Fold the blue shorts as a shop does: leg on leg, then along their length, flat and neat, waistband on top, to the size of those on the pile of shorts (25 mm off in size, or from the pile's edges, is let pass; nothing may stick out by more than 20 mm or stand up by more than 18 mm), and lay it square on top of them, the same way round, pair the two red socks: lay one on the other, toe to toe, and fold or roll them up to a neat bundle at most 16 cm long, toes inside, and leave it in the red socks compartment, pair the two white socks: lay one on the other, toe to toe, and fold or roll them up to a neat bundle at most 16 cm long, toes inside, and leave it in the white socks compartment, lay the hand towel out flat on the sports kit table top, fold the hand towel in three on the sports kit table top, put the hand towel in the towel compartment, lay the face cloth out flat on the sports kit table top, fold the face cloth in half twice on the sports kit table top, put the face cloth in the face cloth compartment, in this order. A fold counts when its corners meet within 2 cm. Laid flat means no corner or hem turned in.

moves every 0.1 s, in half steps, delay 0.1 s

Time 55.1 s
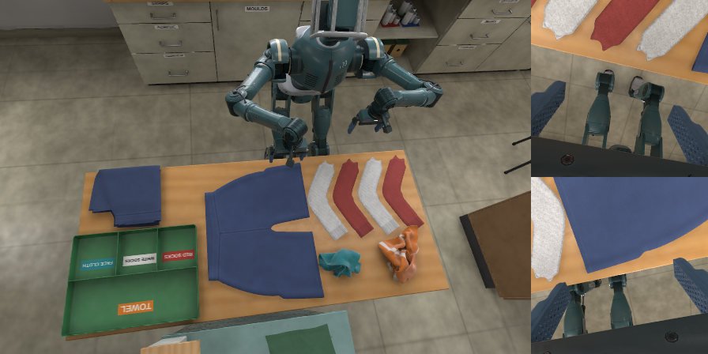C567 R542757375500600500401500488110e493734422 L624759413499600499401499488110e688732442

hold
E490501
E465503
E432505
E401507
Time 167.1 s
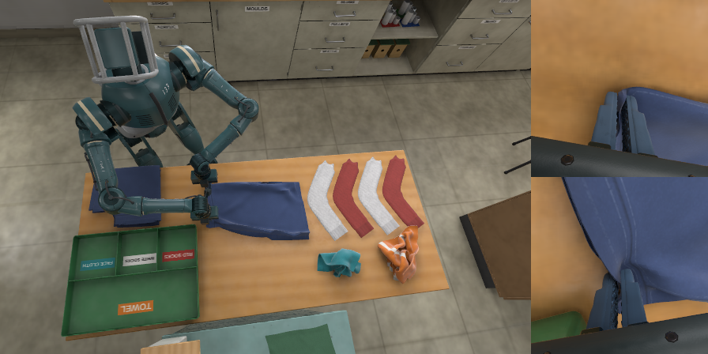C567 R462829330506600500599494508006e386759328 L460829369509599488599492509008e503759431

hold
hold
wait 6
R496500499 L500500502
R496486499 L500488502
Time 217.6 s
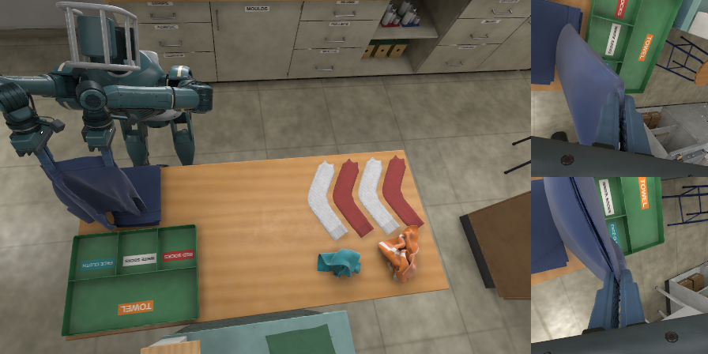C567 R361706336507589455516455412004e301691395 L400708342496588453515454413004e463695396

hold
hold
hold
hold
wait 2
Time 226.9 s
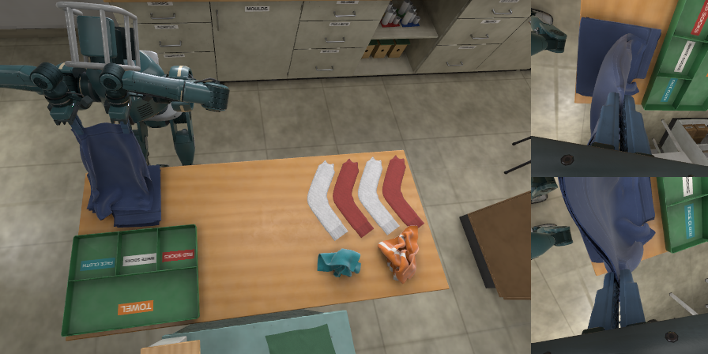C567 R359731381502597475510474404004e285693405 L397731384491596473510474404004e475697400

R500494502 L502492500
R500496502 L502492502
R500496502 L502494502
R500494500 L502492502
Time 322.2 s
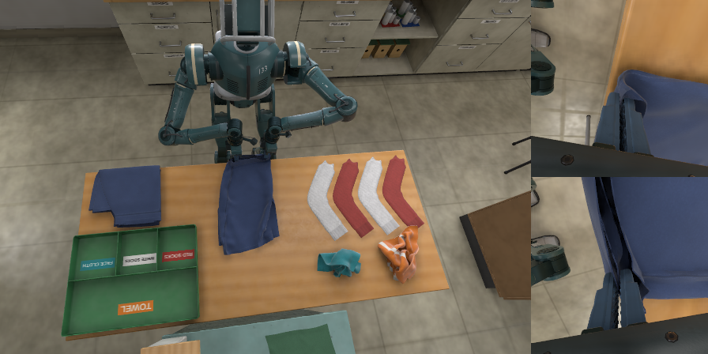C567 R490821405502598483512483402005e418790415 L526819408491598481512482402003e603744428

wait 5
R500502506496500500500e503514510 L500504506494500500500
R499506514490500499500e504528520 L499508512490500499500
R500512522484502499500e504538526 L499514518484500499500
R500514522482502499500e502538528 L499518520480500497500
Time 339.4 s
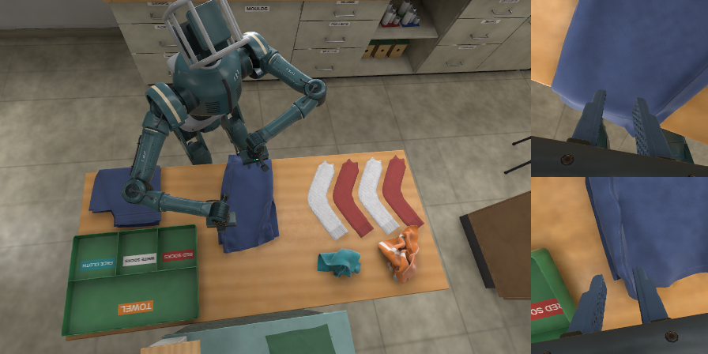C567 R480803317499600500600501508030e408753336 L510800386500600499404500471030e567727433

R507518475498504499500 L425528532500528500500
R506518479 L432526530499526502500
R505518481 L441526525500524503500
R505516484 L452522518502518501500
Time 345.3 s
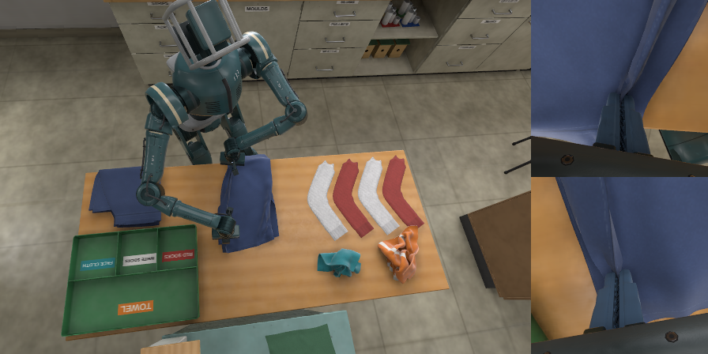C567 R481829310493600498599507509002e416762337 L487829396499600499400499503003e552745420

hold
hold
hold
hold
hold
hold
hold
hold
hold
hold
L502508501
hold
L502506501
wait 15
L500508500
hold
L502506501
hold
hold
hold
hold
hold
hold
hold
hold
hold
hold
hold
R502492501501502498500 L502492504
R504472501503502497500 L503478505
R507458503502500494500 L505468504
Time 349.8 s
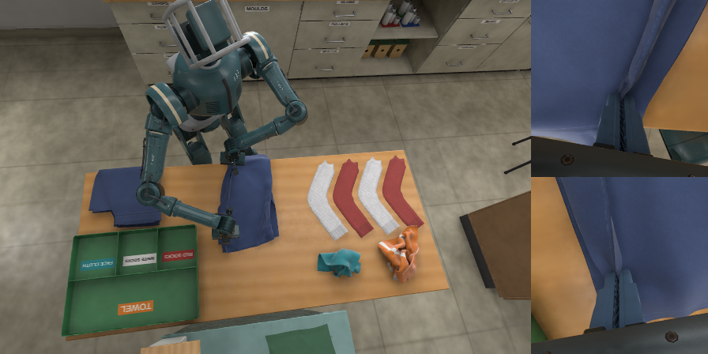C567 R482829310493600498599507509002e416762337 L487828396499600500400499503003e552744420

R508454506502500494500 L505464504
R508456506502500494500 L505464504
R507458503502500494500 L506466502
R504474501 L504478501
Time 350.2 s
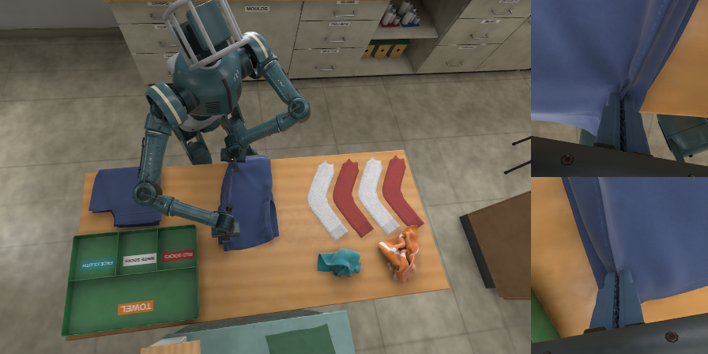C567 R483820311498600500600502509002e414759336 L488821397499600500400499502003e554740421

hold
R502500501
hold
hold
hold
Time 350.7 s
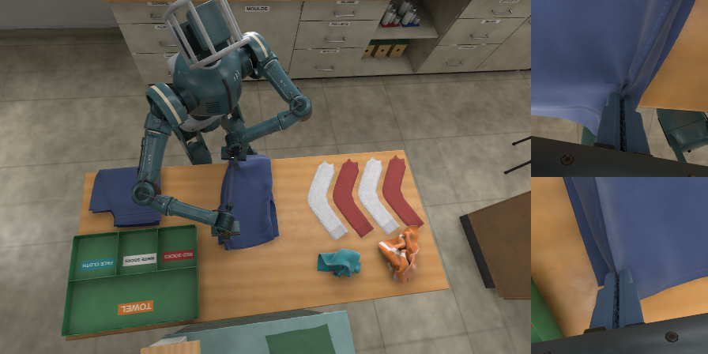C567 R484816311499600500600501509002e413758336 L488818397499600500400499503003e555738422

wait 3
R504488501 L502490501
R506472502 L506480502
R510456503 L513470503
R510450503 L517464504
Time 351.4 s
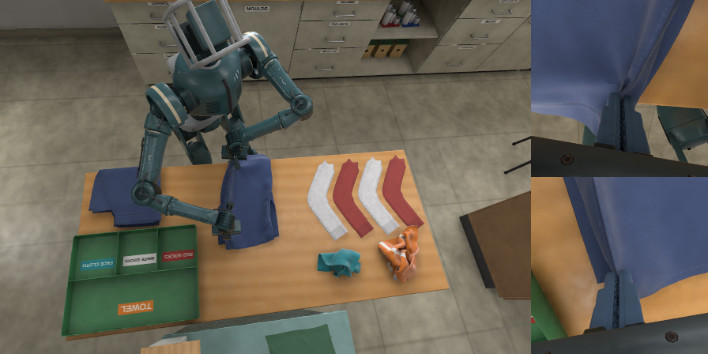C567 R485813312499600501600501509002e414757336 L489816397499600500400499503003e556737422

R513446506 L519460505
R517446508 L521460506
R521450509 L521462506
R524452509 L521466506
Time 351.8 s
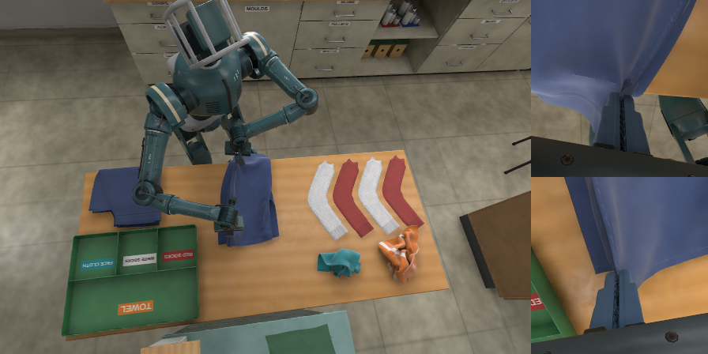C567 R488801313499600500600501509002e416754334 L493807398499600500400499503003e560731425

R526452509 L522468505
R528452507 L522470505
R531456510 L523472503
R535458511 L522474505
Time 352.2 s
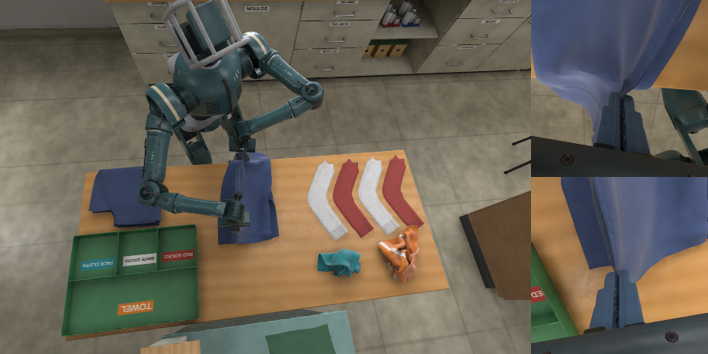C567 R494791315499600500600501509002e422751333 L498800399499600500400499503003e564727429

R537458512e537476496 L523476506
R538458510e532460495 L523478506
R539460509e534456496 L525478507
R541462507e538464500 L526480506
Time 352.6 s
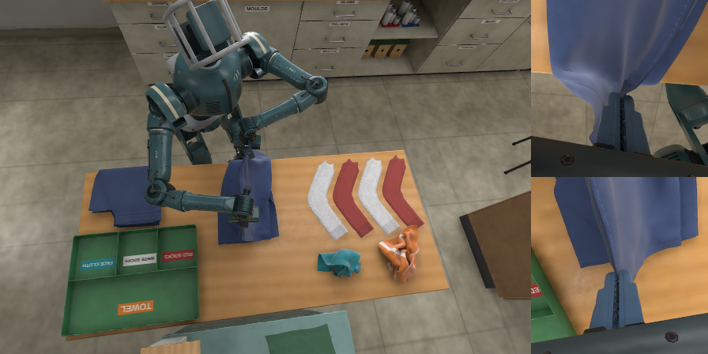C567 R501782317499600500600501509002e429745332 L503795401499600500400499503003e568724434

R543466507e542468503 L527480504
R545470505 L529482505
R548472508 L532484508
R548474511e545468508 L534484509
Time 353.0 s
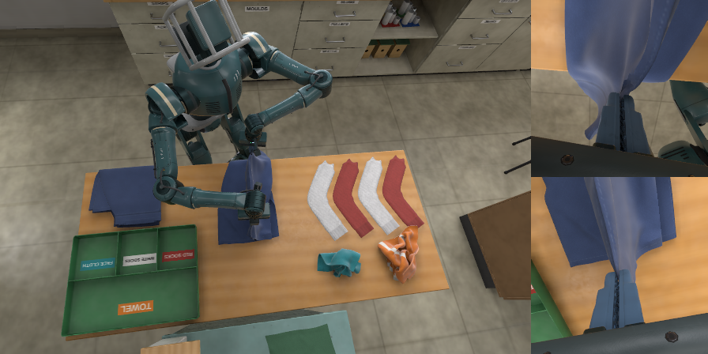C567 R511775318499600501600501509002e438738333 L509791402499600500400499503003e572722439

R548476511498500499500 L534484509
R548476511 L535482508
R550476512 L535484508
R550478512 L535486508
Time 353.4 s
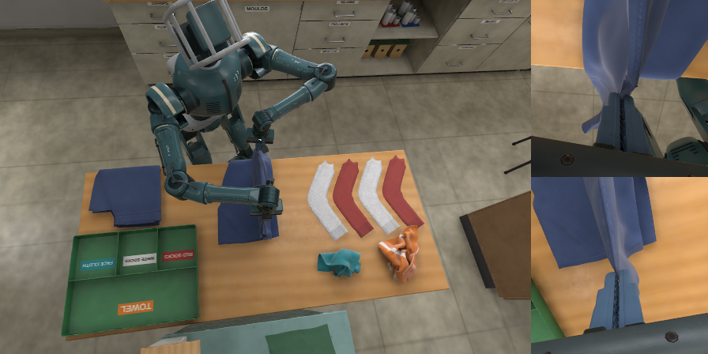C567 R520771320499600500600501509002e449732335 L515788403499600500400499503003e576720446

R546482509 L533488506
R541486507 L531490507
R533490504 L525492507
R527492504 L518494507
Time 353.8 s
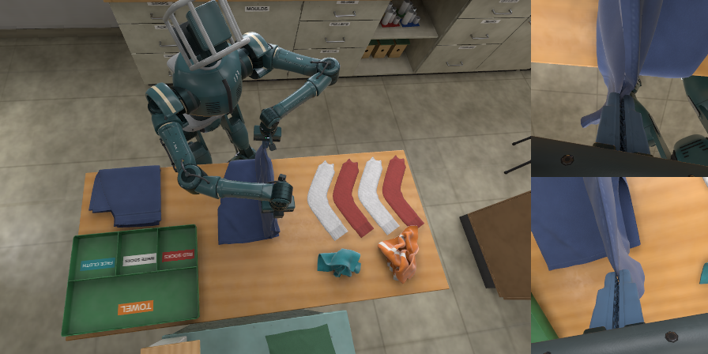C567 R530767323499600500600501509002e459729339 L523785405499600500400499502003e579719453

R515494504 L509498505
hold
L500500500
hold
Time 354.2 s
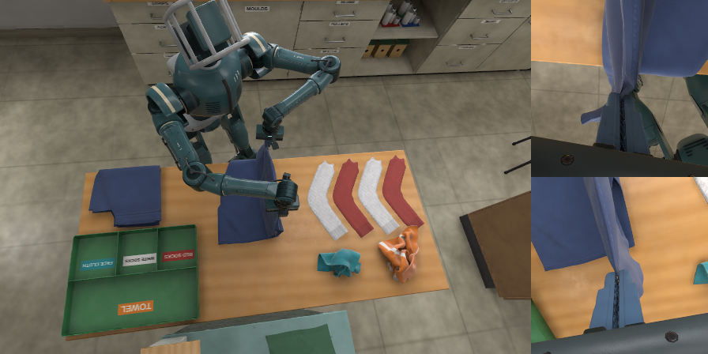C567 R533766323499600500600501509002e463728342 L525785406499600500400499503003e580719456

hold
hold
hold
hold
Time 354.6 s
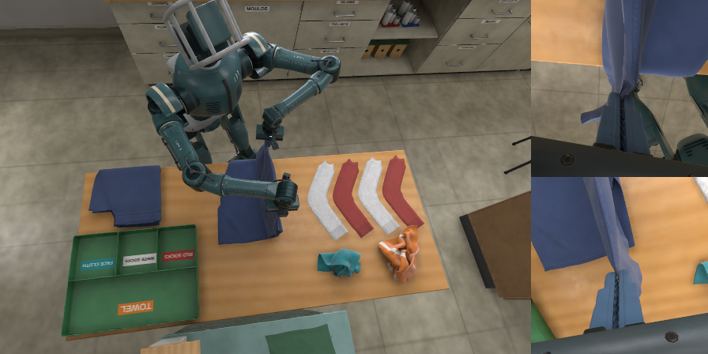C567 R533766323499600500600501509002e463728342 L525785406499600500400499503003e580719456

hold
hold
hold
hold
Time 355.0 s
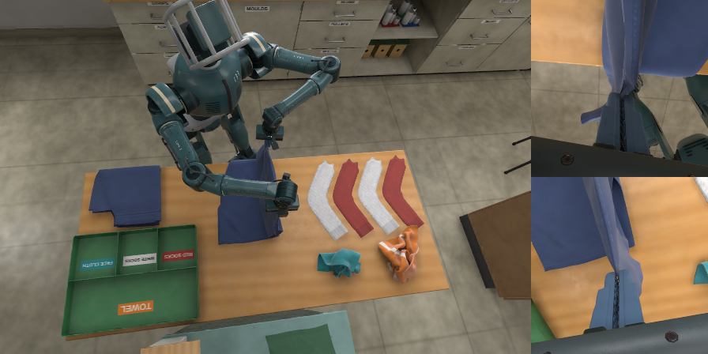C567 R533766323499600500600501509002e463728342 L525785406499600500400499503003e580719456

hold
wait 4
R507494501 L507492503
R516490503 L515484504e505486517
R522486505 L522480505
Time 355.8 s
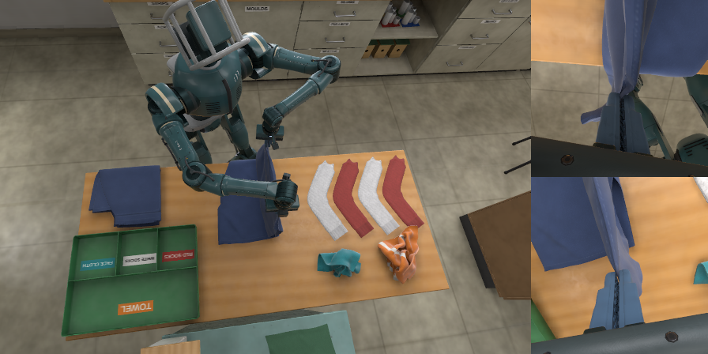C567 R534765323499600500600501509002e463728342 L525784406499600500400499503003e581719456

R525484505 L527478504
R524484502 L529476505
R523484503 L529476505
R520486504 L522480505
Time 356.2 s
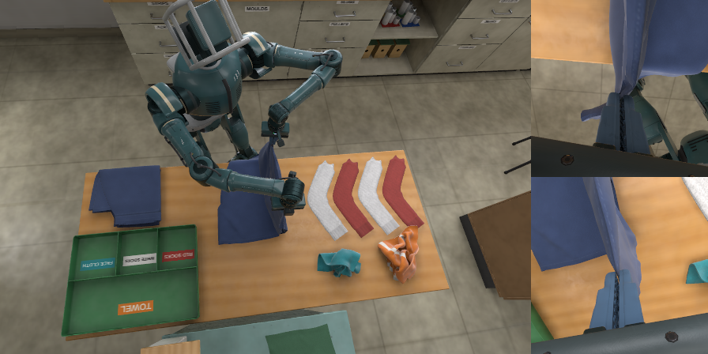C567 R538762324499600500600501509002e469725346 L531780407499600500400499502003e582717461

R516488503 L516486503
L509492502
hold
hold
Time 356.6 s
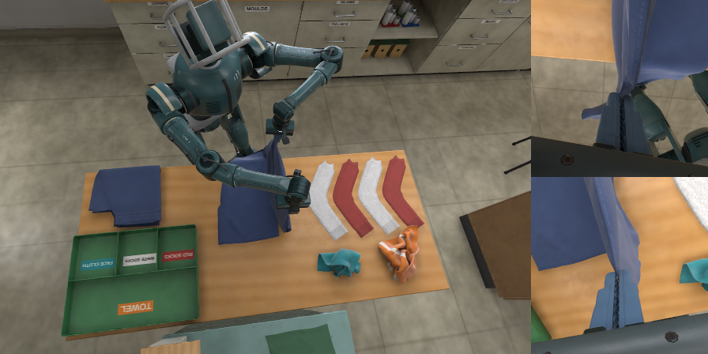C567 R542760324499600500600501509002e474723350 L534777408499600500400499502003e583716465

hold
hold
hold
hold
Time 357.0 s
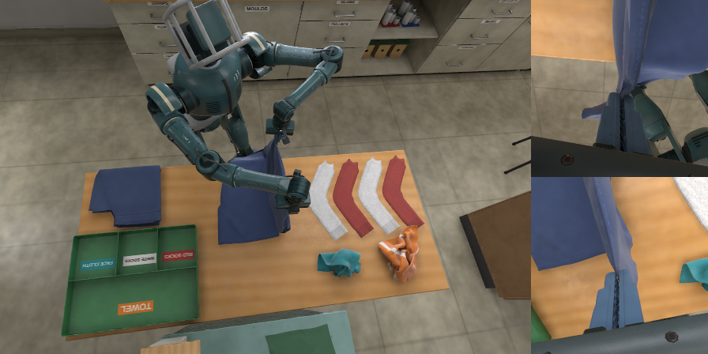C567 R542760324499600500600501509002e473723350 L534777408499600500400499503003e583716465

hold
hold
hold
hold
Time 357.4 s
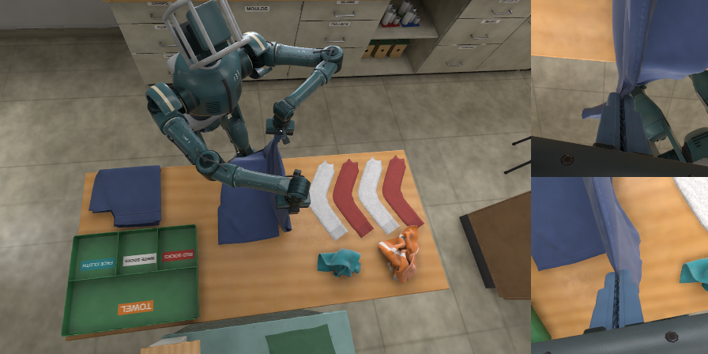C567 R542760324499600500600501509002e473723350 L534777408499600500400499503003e583716465

hold
hold
hold
R498500499 L498500499
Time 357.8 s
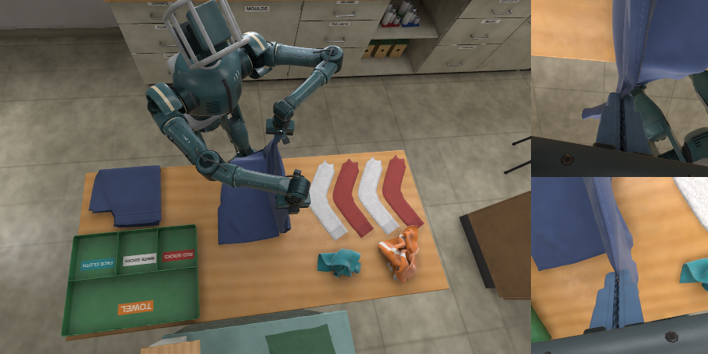C567 R542760324499600500600501509002e473723350 L534777408499600500400499503003e583716465

R488502498 L491500498
R474504497501500498500 L481502498501500498500
R460508496501502496500 L471506497
R454510496 L467508496501500498500
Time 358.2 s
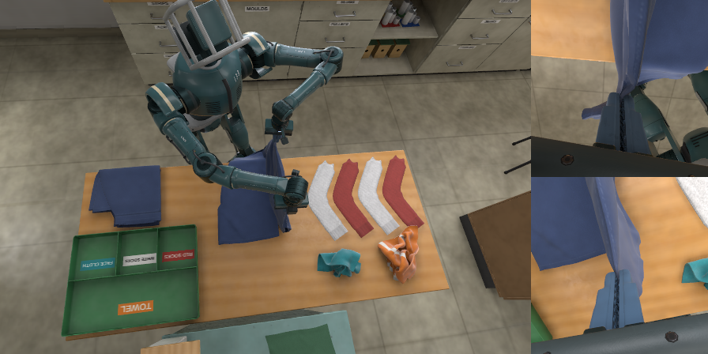C567 R539761324500600500600500509002e470724347 L533777407500600500400500502003e582716463

R453514498501500496500 L464508497
R456514498 L464508497501500498500
R457516496500500497500 L464512497
R458516497500500497500 L464514497501500498500
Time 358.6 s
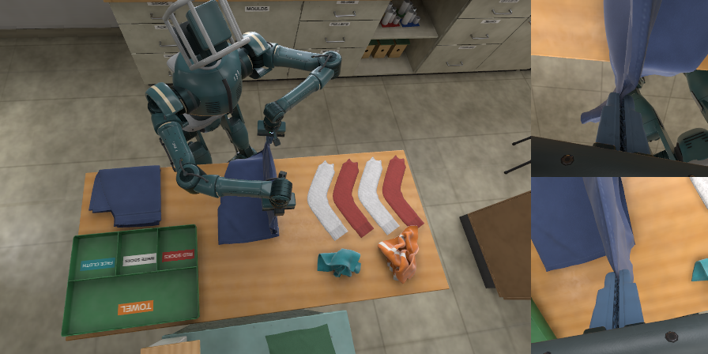C567 R529763323503600500600497508002e457728339 L525779407501600501400501502003e580715456

R460516499501500496500 L467516496501500498500
R462518500 L467516496500500497500e481494466
R461520497501500496500 L468516498500500497500
R461522494502500494500 L470516499503500497500
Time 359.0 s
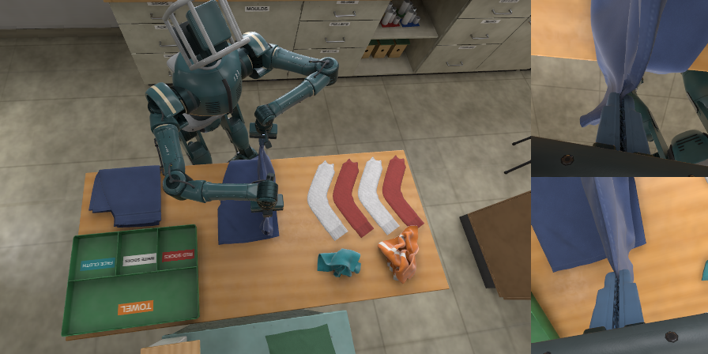C567 R521767323506600500600494508002e446732334 L518782406502600501400502502003e576715449

R458524494502500494500 L471518497503500497500
R458526494502500494500 L471520497
R460528496501500496500 L470520499501500498500
R461528497501500496500 L470518499503500497500
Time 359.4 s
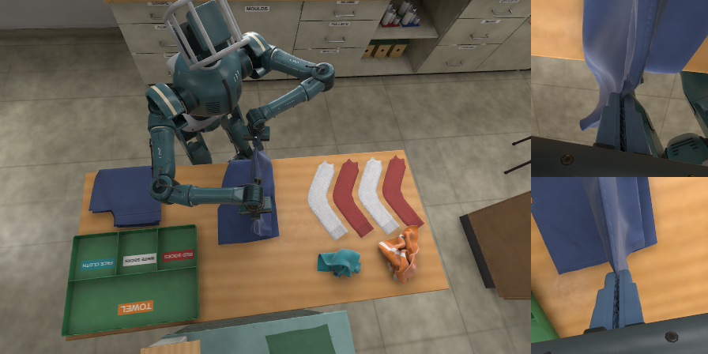C567 R512772322510599501599490508002e435736332 L512786405505600503400504502003e572716442

R463530495499500494500 L470520499
R463534495501500493500 L471522497500500497500
R464534497502500494500 L471522497501500496500
R463534498501500496500 L471524497
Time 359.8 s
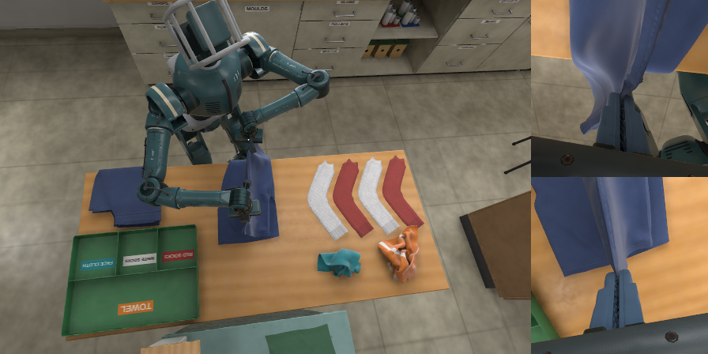C567 R504779321514599501599486508002e424740331 L505791405507600504400507502003e567718435

R466534498501500496500 L473526499503500497500
R467534496501500493500 L476526498
R468534495501500493500 L475526495500500497500
R468534495501500493500 L475526495501502496500
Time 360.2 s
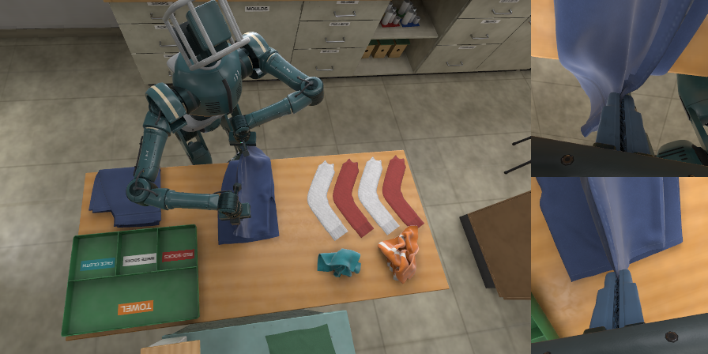C567 R497786321518598502598482508002e414743332 L500796405509599505400509502003e562721428

R468536495502498494500 L474526497
R468538495502500494500 L476524498503500497500
R470538496501500493500 L476526501503500497500
R471536497499500494500 L480526502501500496500
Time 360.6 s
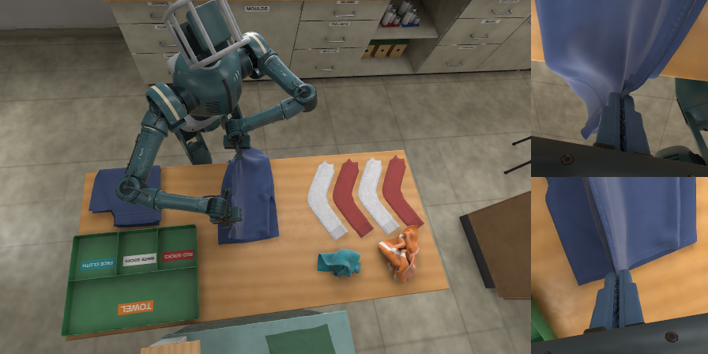C567 R490794320523597503597477508002e404746335 L494802404512599506401511503003e556724423

R473538499499500494500 L480528502
R476540498501500493500 L480530499503500497500
R476540498501500493500 L480530499503500497500
R476538498502500494500 L482530501501500496500
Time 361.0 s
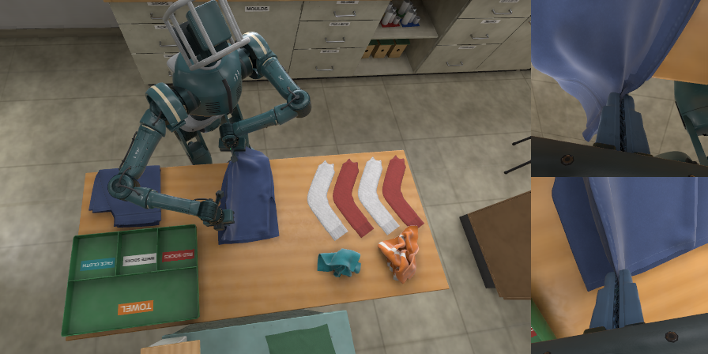C567 R485801319527596503596473508002e397747338 L490807404514599507401513503003e550728419

R478540498502500494500 L482530501501500496500
R481542498501500493500 L482530501503500497500
R480544496499500492500 L483530499503502497500
R480544499500500490500 L484532497501502496500
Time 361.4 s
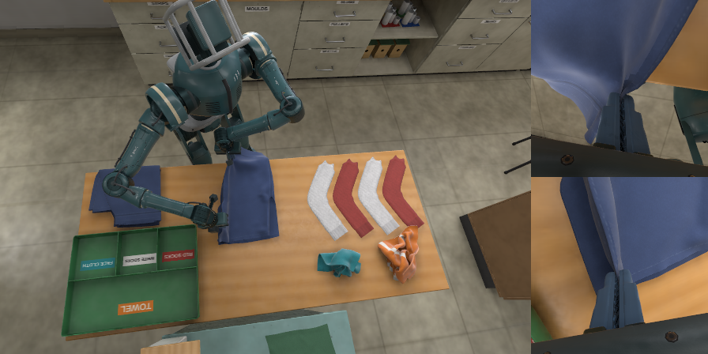C567 R480811319532595504594468508002e391749340 L486814404517598509401517503003e544732415

R481546498502500491500 L485532496501500496500
R483544496501500493500 L490530497501500496500e476526491
R487540497501500493500 L492526501503500497500e487538497
R491534498501500493500 L495524503503500497500e490540500
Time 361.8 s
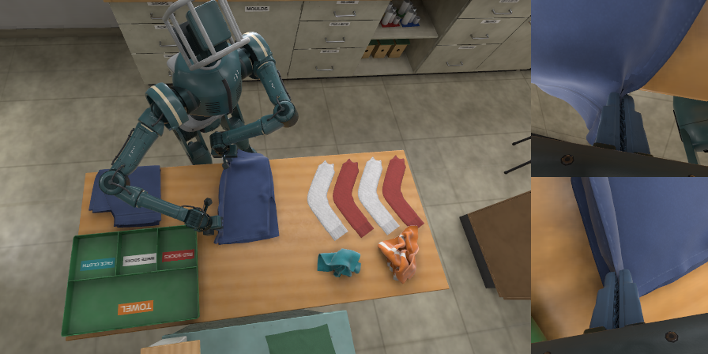C567 R476821318538592504592462508002e387750342 L483821403520597510402520504003e539737413

R496528499 L497520500e496530502
R496524502500502497500 L498516499500500497500e496526502
L500510500
R497504500 L500504500
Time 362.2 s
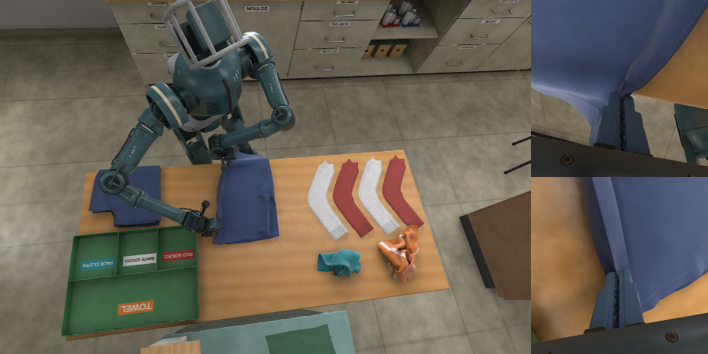C567 R475827318541591504591458507002e387751343 L482825404522597511402521504003e538744413

L500500500
hold
hold
R500504500 L497502497e497508500
R502506501 L491506495e496520502
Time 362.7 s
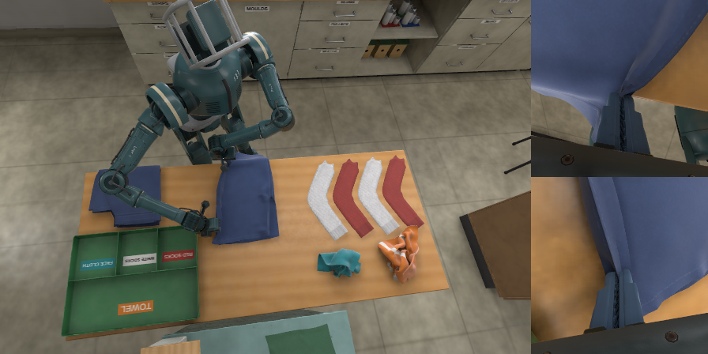C567 R474827318542591504591458507002e386751343 L482826404522597511402522504003e538745413

R500508503 L489508494e493526502
R497506503 L489508494e492522501
L494504495e494514501
L496502499
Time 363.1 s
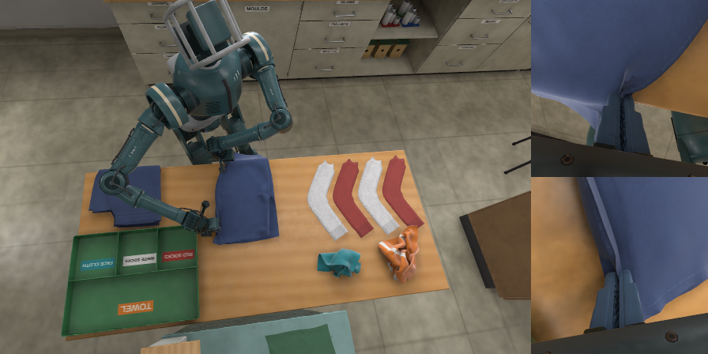C567 R474829319542591504591458507002e386752344 L480827403522597511403522504003e537749414

hold
hold
hold
R500500500500498500512 L500500500500500500515
L500500500500500500512
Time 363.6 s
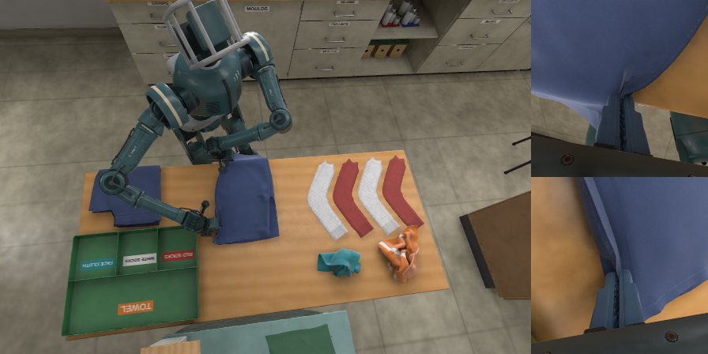C567 R474829319542591504591458507003e386752344 L480828402522597511402522504004e536750414

hold
hold
hold
hold
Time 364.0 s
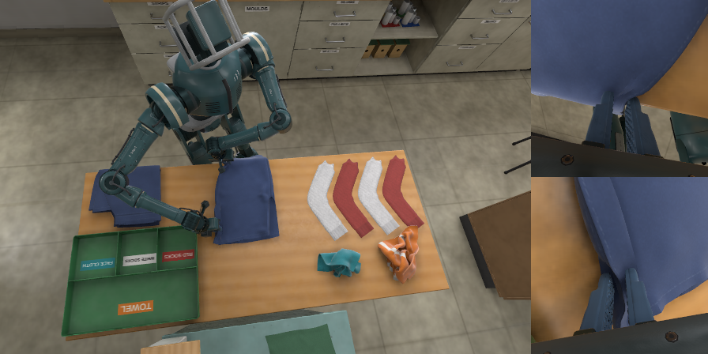C567 R474829319542591505591458508014e386752344 L480828402522597511402522504015e536750414

hold
hold
hold
hold
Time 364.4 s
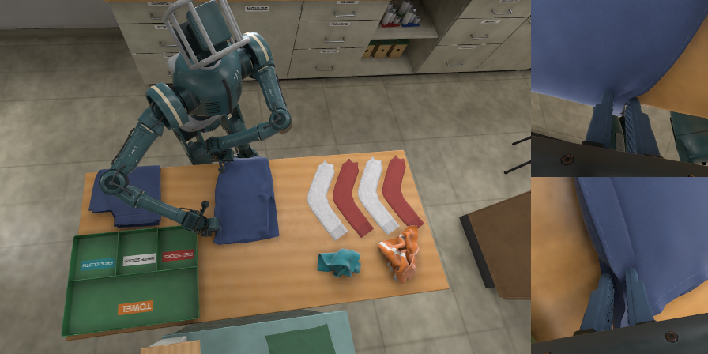C567 R474829319542591505591458508014e386752344 L480828402522597511402522504015e536750414

hold
hold
hold
hold
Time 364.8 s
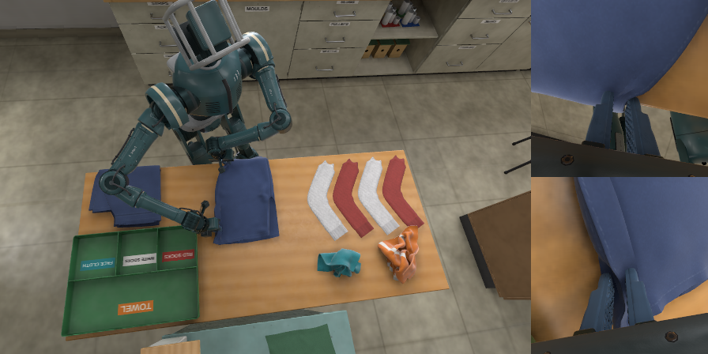C567 R474829319542591505591458508014e386752344 L480828402522597511402522504015e536750414

hold
hold
hold
hold
